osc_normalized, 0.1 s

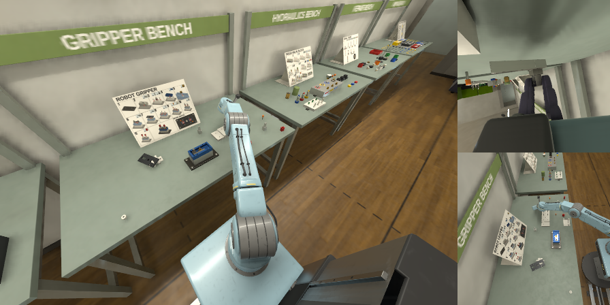R 735 -505 63, 35 -70 -62, 90 44 1, 12. Base. Camera 3 134 663, 54 -42 -73, -62 -78 0

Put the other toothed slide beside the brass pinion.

[-0.058, 0.123, 0.067, -0.007, 0.009, -0.124, 1.00, 0.000, 0.000, 0.000]
